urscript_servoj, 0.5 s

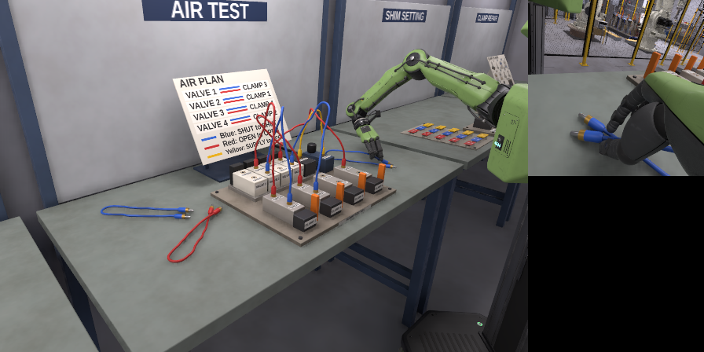R joints -54 124 79 82 60, 363 -368 879, -34 25 -90, 4 97 25, 0, tips 19 33 125, 21 61 126, 6 32 89, -10 43 110. Torso joints 588. Base. Camera 696 978 1361, 8 -92 -39, -100 -9 0
servoj([-0.9506, 2.1726, 1.3837, 1.4340, 1.0543])
rq_move(255)
set_thumb([0.019, 0.033, 0.125])
set_index([0.021, 0.061, 0.126])
set_middle([0.006, 0.032, 0.089])
set_ring([-0.010, 0.043, 0.110])
set_torso([0.588])
set_base([0.000, 0.000, 0.0000])

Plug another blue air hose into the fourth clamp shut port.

servoj([-0.9681, 2.1829, 1.3798, 1.4090, 1.0429])
set_thumb([0.019, 0.034, 0.125])
set_middle([0.006, 0.033, 0.091])
set_ring([-0.010, 0.041, 0.109])
set_base([0.000, 0.000, -0.0002])
